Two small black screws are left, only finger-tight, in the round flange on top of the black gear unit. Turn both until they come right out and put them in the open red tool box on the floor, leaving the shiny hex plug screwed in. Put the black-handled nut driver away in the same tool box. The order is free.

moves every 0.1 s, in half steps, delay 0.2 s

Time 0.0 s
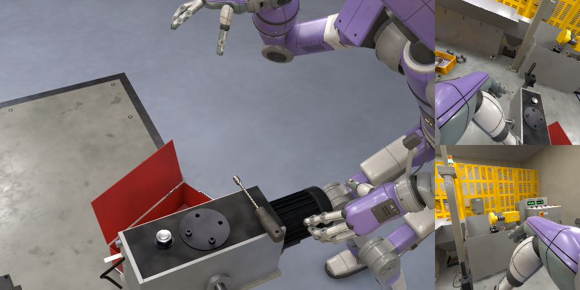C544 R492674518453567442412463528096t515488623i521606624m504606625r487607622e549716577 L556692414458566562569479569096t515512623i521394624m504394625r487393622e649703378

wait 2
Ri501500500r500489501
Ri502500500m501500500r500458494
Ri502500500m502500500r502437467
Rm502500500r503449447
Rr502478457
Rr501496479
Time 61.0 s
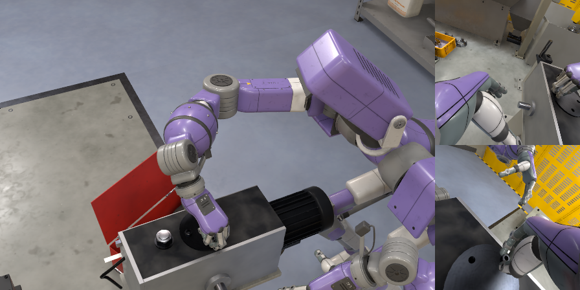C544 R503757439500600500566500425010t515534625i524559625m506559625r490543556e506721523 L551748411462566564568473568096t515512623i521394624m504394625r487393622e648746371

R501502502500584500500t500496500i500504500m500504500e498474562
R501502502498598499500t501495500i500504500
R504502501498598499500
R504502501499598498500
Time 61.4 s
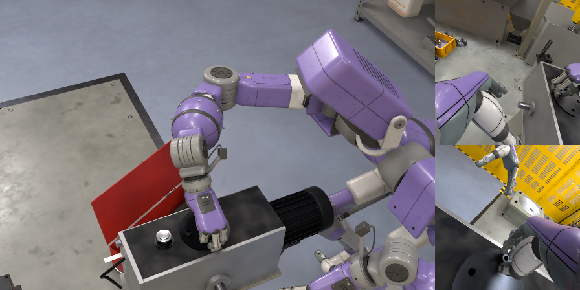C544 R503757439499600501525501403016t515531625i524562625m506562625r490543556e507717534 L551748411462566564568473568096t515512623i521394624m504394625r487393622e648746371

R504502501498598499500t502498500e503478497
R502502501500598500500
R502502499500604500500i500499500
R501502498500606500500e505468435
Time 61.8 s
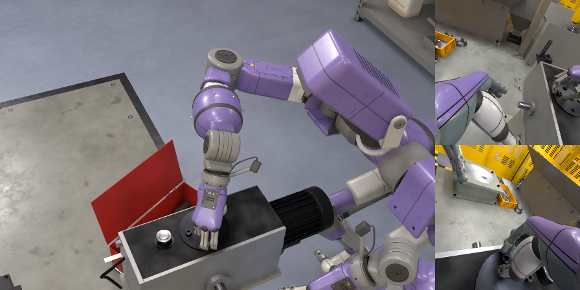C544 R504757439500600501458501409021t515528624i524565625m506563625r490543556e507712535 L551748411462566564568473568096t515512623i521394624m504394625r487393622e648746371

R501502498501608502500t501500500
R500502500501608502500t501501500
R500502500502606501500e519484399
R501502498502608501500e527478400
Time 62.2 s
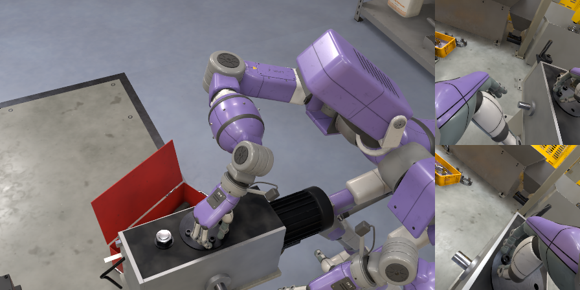C544 R504757439501600500407501463021t516528624i524564625m506563625r490543556e509707520 L551748411462566564568473568096t515512623i521394624m504394625r487393622e648746371

R501502498504606501500t500501500
R500502500504608501500i500501500e533496408
R502502499502606499500e539486418
R502502499502606501500e543482425
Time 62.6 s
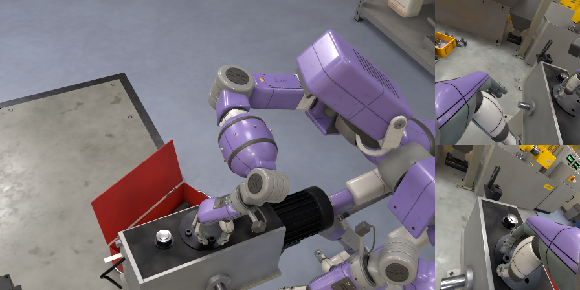C544 R504758438501600499408501538019t516529624i524563625m506563625r490543556e514704501 L551748411462567564568473569096t515512623i521394624m504394625r487393622e648746371

R501502498502608501500t499500500i500502501e546486430
R500502500500590500500e539486445
R501500498500550500500
Ri500503501
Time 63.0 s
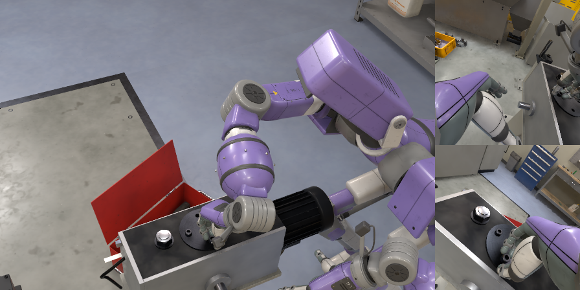C544 R504758438500600499452501588019t516529624i524563625m506563625r490543556e521701489 L551748411462567564568473568096t515512623i521394624m504394625r487393622e648746371

R500502500
hold
Rt500504500i500496500m500497501r500497510
R499502502501496498500t500505500i500495500m500496501
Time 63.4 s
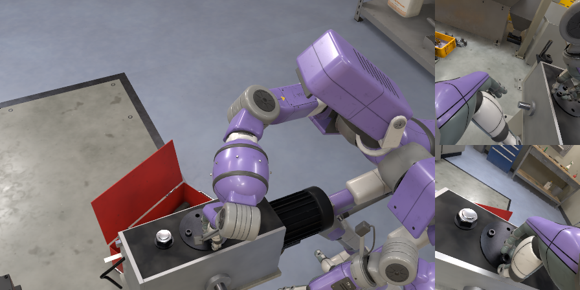C544 R504757438500600499472500596019t515529624i524564625m506563625r490543556e524701486 L551748411462566564568473568096t515512623i521394624m504394625r487393622e648746371

R499502502501490498500t500505500i500494500m500496500
R500504500500476500500t500501500i500498500m500499500
R500504500498456499500t501510497i499495498m500495498r500500499e484494527
R500504500498426499500t501519493i498491496m499491496r500500497
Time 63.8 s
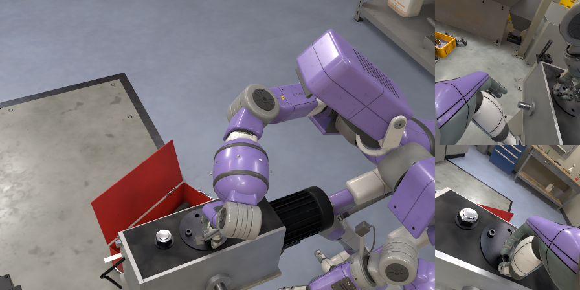C544 R504757438500600500468500595011t515533625i524560626m506559625r490540566e524700486 L551748411462566564568473568096t515512623i521394624m504394625r487393622e648746371

R500502500501404498500t501522491i498489495m499490495
R502502501500394500500m499492496r500500497
R501502502500392500500i498489496r500500497e466494582
R499500502500394500500t501521492i498488496m500492496e462512587
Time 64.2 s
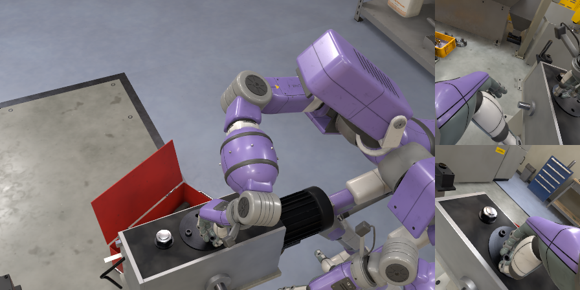C544 R504758438500600500417501556006t516536623i524559625m505556624r490540563e519696498 L551748411462566564568473568096t515512623i521394624m504394625r487393622e648746371

R499500502501394498500t500521492r500500497e457538596
R499500502501392498500e459556598
R498502501500394500500t500518493i497489496m501493497r500501497
R498502501500394500500t499516494i498490497
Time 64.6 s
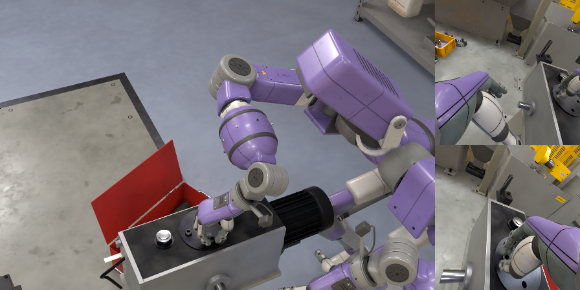C544 R504758439501600501402501482005t516537623i524559625m505556624r490540559e510702517 L551748411462566564568473568096t515512623i521394624m504394625r487393622e648746371

R498502499499396498500t499515494m500494498r500501498e490530583
R498502499499396498500t499514495i498492498m500495498r500501499
R500502500499398498500t499513495r500501499
R498502499500398500500t499512496i498493498m500496498r500502499
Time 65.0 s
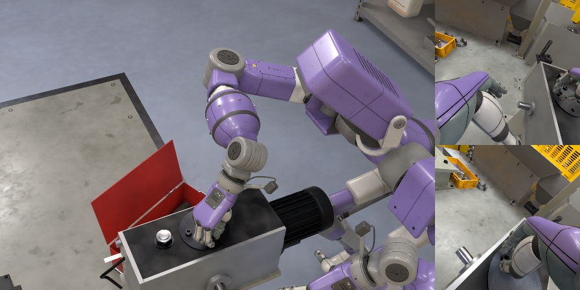C544 R504757439500600501433501426006t516536624i525558625m506557624r490541557e508708530 L551748411462566564568473568096t515512623i521394624m504394625r487393622e648746371

R499502498501404498500t499511496i499493497e495534503
R499502498501402498500
R499502498501400498500t500510497
R499502498500398500500t500512496i498493498e495528438
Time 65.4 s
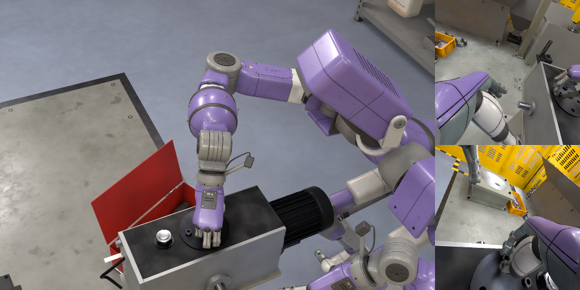C544 R503757439500600501500501400006t515536624i524558625m506557624r490543556e507715537 L551748411462566564568473568096t515512623i521394624m504394625r487393622e648746371

R501500498500402500500t500514495i498492498m500495498
R501500498501434498500t501515494
R501500498501474498500t501516495i498491497
Rt501515495
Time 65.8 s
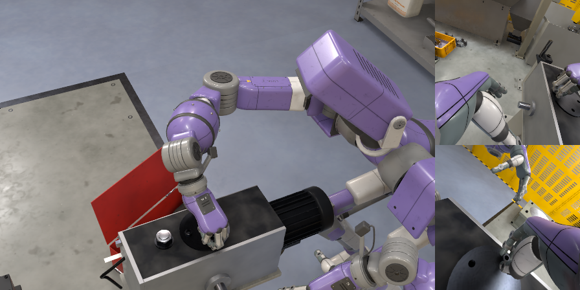C544 R503757439499600500564501423006t515536624i524558625m506556624r490544556e506721526 L551748411462567564568473568096t515512623i521394624m504394625r487393622e648746371

hold
Rt500510497i498494498m500497499
R502502501500504500500t500504499i499498500m500499500
R502502501500508500500t500499500i500501500m500501500
R500502500500518500500i500502500m500502500
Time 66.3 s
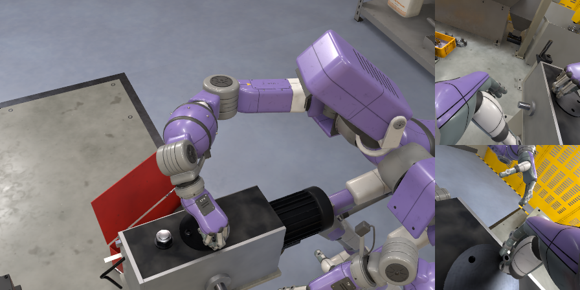C544 R503757439500600500568500426007t515535624i524558625m505556624r490544556e507722522 L551748411462566564568473568096t515512623i521394624m504394625r487393622e648746371

R500502500502534501500t500499500i500502500m500502500
R499502502502564501500t501499500i500503500m500503500e499480552
R499502502500590500500t501497500i500504500m500504500
R501502502498600501500t501497499i500505500
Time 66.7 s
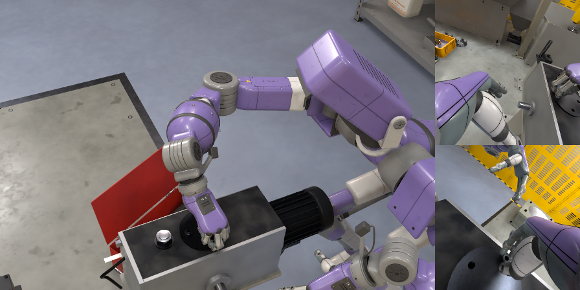C544 R503757439500600501546501411012t514533624i524560625m505559624r490544556e506720529 L551748411462566564568473568096t515512623i521394624m504394625r487393622e648746371

R502502501498600499500t500498499i501505500
R502502501500596500500t500499500
R502502501500598500500e502478492
R502502499498600499500
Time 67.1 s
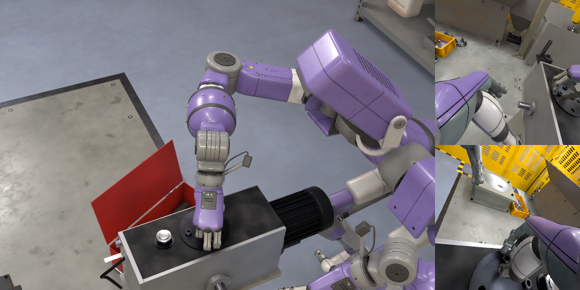C544 R503758439500600501477501403017t515530623i525564625m505562624r490544556e507712537 L551748411462566564568473568096t515512623i521394624m504394625r487393622e648746371

R501502498498604499500t500501500i500502501
R501502498500606500500e504474428
R501502498502606501500i500500501
R500502500502606501500e516478405
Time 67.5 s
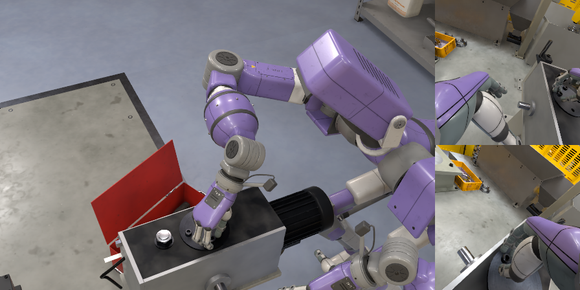C544 R504757439501600500423501436018t515531624i525565625m505562624r490544556e508710532 L551748411462566564568473568096t515512623i521394624m504394625r487393622e648746371

R500502500502606501500e522474402
R501502498502608499500
R501502498502608499500i499500500e530498407
R502504499502608499500e534496414
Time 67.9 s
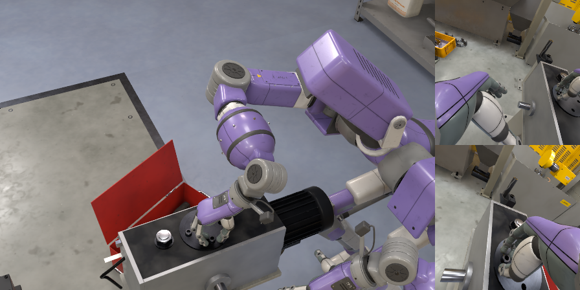C544 R504757439500600499400500505017t515531624i525564626m505562624r490544556e510705514 L551748411462567564568473568096t515512623i521394624m504394625r487393622e648746371

R502504501502608499500e539488418
R502504499502606499500e545480426
R502504499502608499500e549482427
R502502499501580498500i501501500e537486451
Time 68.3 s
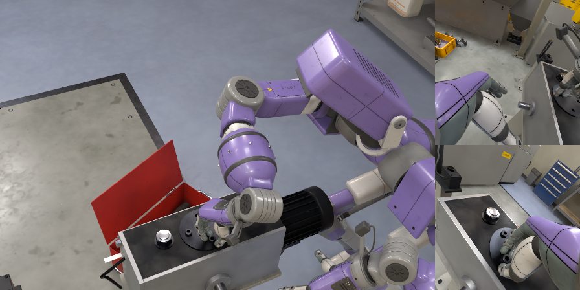C544 R504758438500600499440501580016t515531624i524563625m505562624r490544556e519702492 L551748411462567564568473569096t515512623i521394624m504394625r487393622e648746371

R502502499499538498500i501502500
hold
hold
Rt500499501i499502501m501501501r500499502
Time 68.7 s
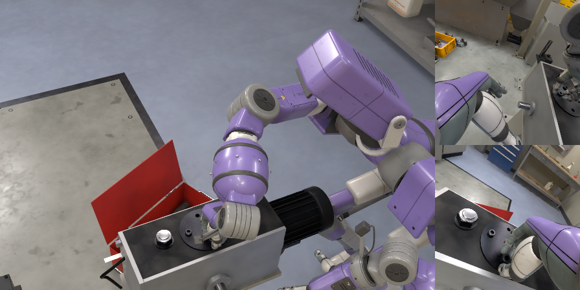C544 R504758438500600499472501596017t515531624i525563625m505562624r490544556e524700486 L551748411462566564568473568096t515512623i521394624m504394625r487393622e648746371

R500502500500498500500t500503501i499497501m501497501r500497511
R500502500500494500500r500497510
R500502500500482500500t500506500i500495500m500495500
R501502498501464498500t500505499i499497499m500498499e486504521
R502502501501434498500t501511496i499495498m500495498r500500498
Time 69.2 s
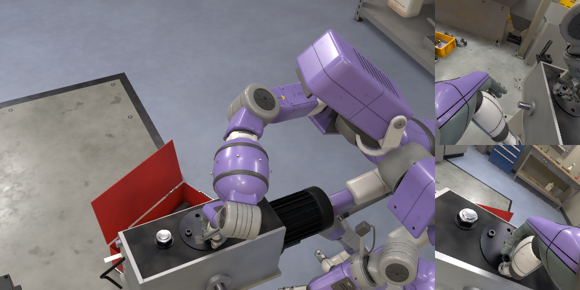C544 R504757438500600499467500594011t515533625i524561626m506559626r490540566e524699487 L551748411462566564568473568096t515512623i521394624m504394625r487393622e648746371

R502502501500408500500t501515495i499493498m500494497r500500497
R501502502500396500500t500513496i499493498e476468566
R499502502501392498500t500514495i499492497m499493497r500500497e469486576
R499502502501394498500r500500497
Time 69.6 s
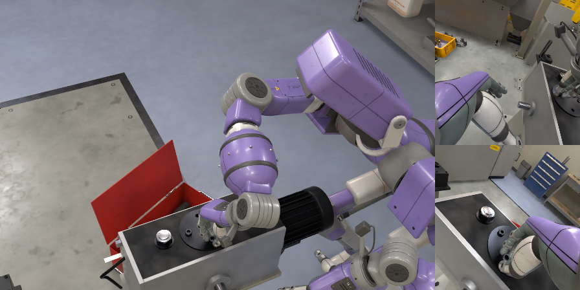C544 R504757438500600500420500560008t516536624i524559625m507558625r490540563e519696497 L551748411462566564568473568096t515512623i521394624m504394625r487393622e648746371

R499502502500396500500t500513496i499493498m499494498e458530592
R499502502500396500500t499512496i498494498r500501497e457556596
R499502502501394498500m500495497
R498502501501394498500r500501497
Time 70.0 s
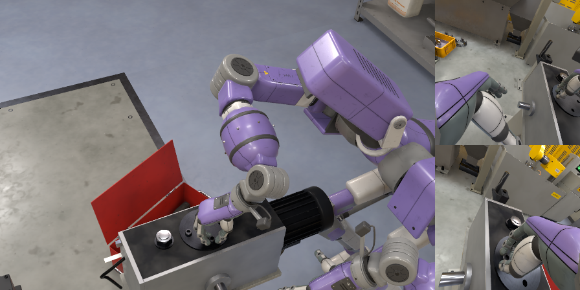C544 R504757439500600500401500489007t516536624i524559625m505558625r490541560e511701515 L551748411462566564568473568096t515512623i521394624m504394625r487393622e648746371

R498502501498396499500t499511496
R498502501498396499500e493532575
R498502499501396498500t500513496i499493498m500494498r500501499
R498502499501398498500t500514495i499492497m500493497
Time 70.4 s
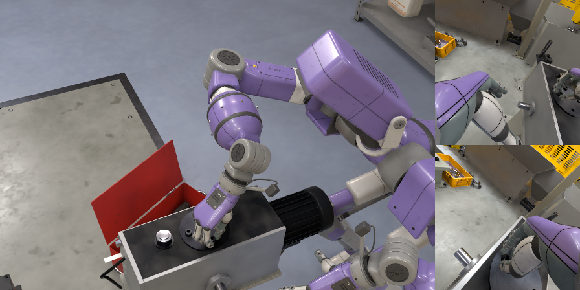C544 R504757439500600501436501423007t515536624i523560625m505558624r490542557e508709533 L551748411462566564568473568096t515512623i521394624m504394625r487393622e648746371

R498500499499400498500r500501499
R496500499499402498500i499493498
R497500497500400500500
R499500498500398500500e495530444
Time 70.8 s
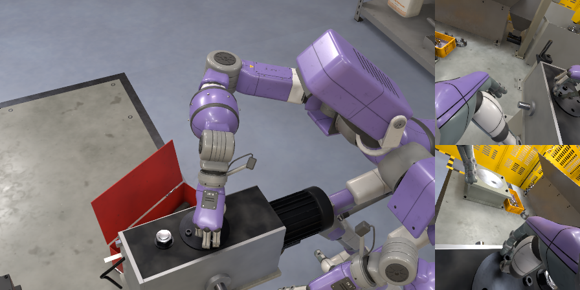C544 R503757439500600501503501400007t515536624i524559625m505558624r490543556e507716536 L551748411462566564568473568096t515512623i521394624m504394625r487393622e648746371

R499500498500398500500
R499500498501424498500t500513496i498494498m500495498
R501500498501464498500
hold
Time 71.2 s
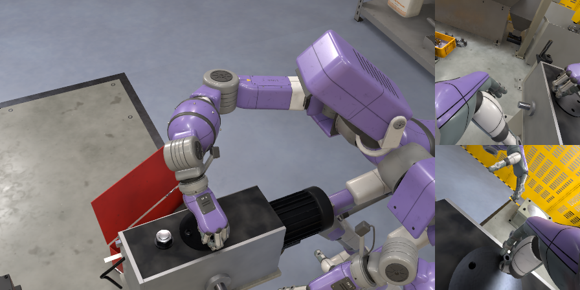C544 R503757439500600500565500424007t515536624i524559625m506557624r490543556e506722524 L551748411462567564568473568096t515512623i521394624m504394625r487393622e648746371

Rt500512496i499495498
Rt499511496m500496498
R501500498500502500500t500505498i500498499m500498499
R501500498500504500500t500499500i500501500m500501500
R501500498502516501500
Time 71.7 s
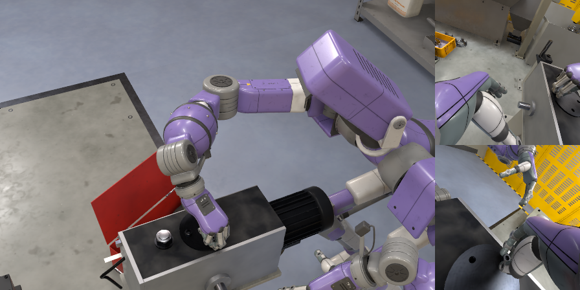C544 R503757439500600500568500426008t515535624i524559625m505557624r490543556e507722522 L551748411462566564568473568096t515512623i521394624m504394625r487393622e648746371

R500500500502530501500t500499500i500502500m500502500
R499502502502556501500t500499500i500503500m500503500e498484549
R499502502500584500500t500497500i500504500m500504500
R501500502499598502500
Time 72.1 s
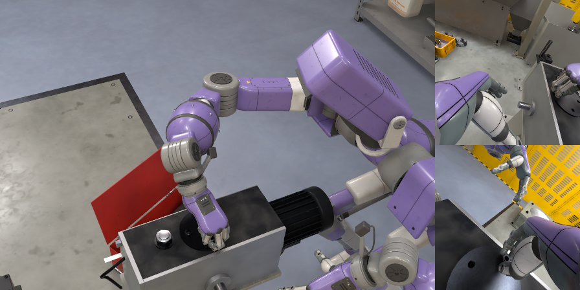C544 R503757439500600501550501413012t515533624i524561625m505559624r490543556e506721528 L551748411462566564568473568096t515512623i521394624m504394625r487393622e648746371

R502500501498598499500t501497500i500501500e507454546
R504502501498598499500e506460521
R502502501500596500500t501498500e502480499
R502500501500598500500r500499502
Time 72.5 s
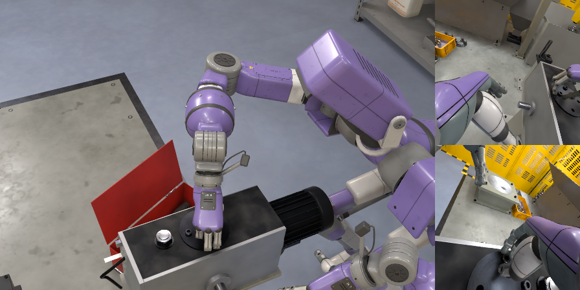C544 R504757439500600501482501402018t515530624i524563625m505562625r490543556e507713537 L551748411462566564568473568096t515512623i521394624m504394625r487393622e648746371

R502500499499602502500
R500500500499604502500
R501500498499606502500e508476417
R501500498500608500500
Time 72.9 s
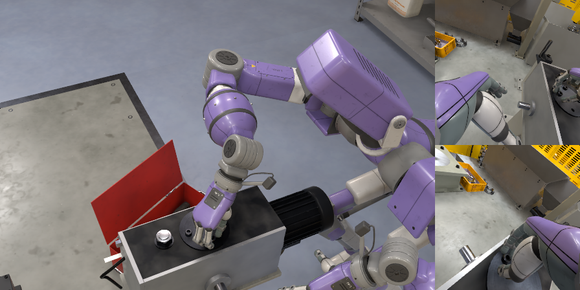C544 R504757439501600500421501438019t515529624i524563625m505562625r490542558e508709529 L551748411462566564568473568096t515512623i521394624m504394625r487393622e648746371

R501500498502608501500e521474402
R500502500502608501500t500501500m500501500r500499503e527476400
R501500498504606501500t500501500i500501500r500499504
R501500498504606501500r500499504e533500410
